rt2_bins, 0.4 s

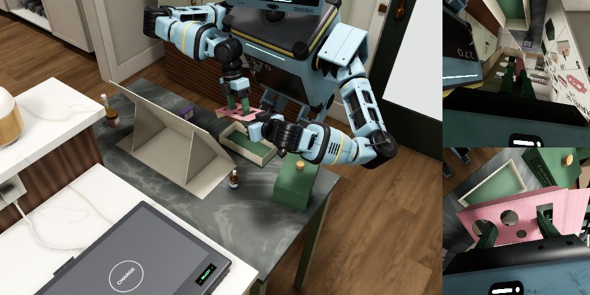R 409 78 181, 14 37 -92, 29 87 39, 75. L 443 137 200, -29 -86 -42, 95 -32 0, 15. Base. Camera 1226 692 1022, -54 -46 -70, -65 76 0

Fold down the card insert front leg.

0 128 128 128 128 128 128 103 141 128 117 128 128 128 222 128 128 128
